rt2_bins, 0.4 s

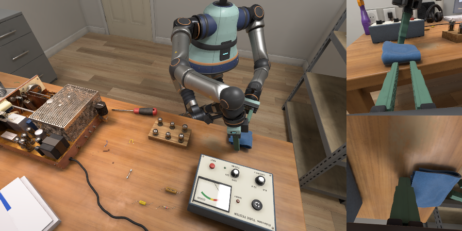R 629 -318 18, 22 23 -95, -72 70 0, 0. L 555 -229 11, 57 -81 -14, -82 -57 -1, 22. Camera 838 -695 574, -60 32 -74, 46 89 1

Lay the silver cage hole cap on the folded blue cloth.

0 126 123 127 128 128 128 255 133 123 128 128 128 128 186
